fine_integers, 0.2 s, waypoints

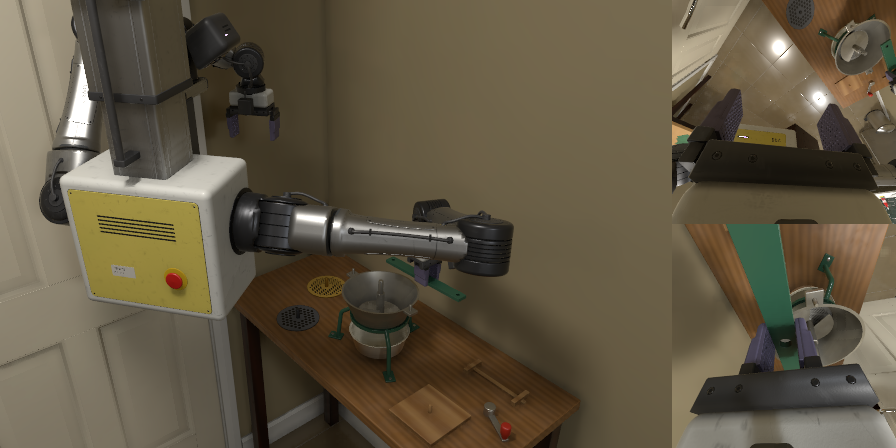R 359 -485 268, 2 2 -100, -80 60 0, 28. L 377 -43 604, 0 0 -100, 0 -100 0, 94. Base. Camera -912 -600 1069, 86 23 -46, 26 -97 -1
35860,-48503,26774,-13936,27918,109,2783,37724,-4272,60369,-31410,-5,0,9400,0,0,0

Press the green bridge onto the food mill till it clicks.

37089,-43389,27774,-13985,27983,69,110,37739,-4267,60375,-31416,-5,-3,9400,0,2,2
